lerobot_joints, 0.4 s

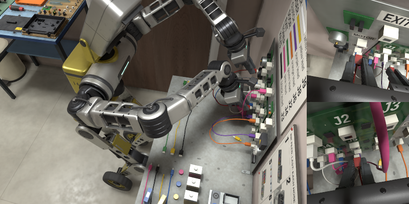R joints 110 9 -103 77 -100 70 -111, 587 12 145, 57 4 -82, 6 -100 0, 15. L joints 122 30 -107 88 -94 74 -117, 580 136 215, 57 4 -82, 7 -100 0, 15. Torso joints 330. Base. Camera 491 -594 939, -25 54 -81, 94 32 -8
{"right_j1.pos": 110.4, "right_j2.pos": 9.0, "right_j3.pos": -103.2, "right_j4.pos": 77.3, "right_j5.pos": -100.3, "right_j6.pos": 69.9, "right_j7.pos": -111.4, "right_grip.pos": 14, "left_j1.pos": 121.9, "left_j2.pos": 29.7, "left_j3.pos": -106.5, "left_j4.pos": 88.3, "left_j5.pos": -93.6, "left_j6.pos": 73.8, "left_j7.pos": -116.9, "left_grip.pos": 14, "t1.pos": 329.7, "forward.pos": 0.0, "left.pos": 0.0, "turn_left.pos": 0.0}

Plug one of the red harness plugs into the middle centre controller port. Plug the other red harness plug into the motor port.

{"right_j1.pos": 109.9, "right_j2.pos": 8.2, "right_j3.pos": -103.1, "right_j4.pos": 74.8, "right_j5.pos": -100.0, "right_j6.pos": 69.7, "right_j7.pos": -113.1, "right_grip.pos": 0, "left_j1.pos": 121.4, "left_j2.pos": 29.1, "left_j3.pos": -106.5, "left_j4.pos": 86.7, "left_j5.pos": -93.8, "left_j6.pos": 73.3, "left_j7.pos": -118.0, "left_grip.pos": 0, "t1.pos": 329.7, "forward.pos": 0.1, "left.pos": 0.0, "turn_left.pos": 0.0}
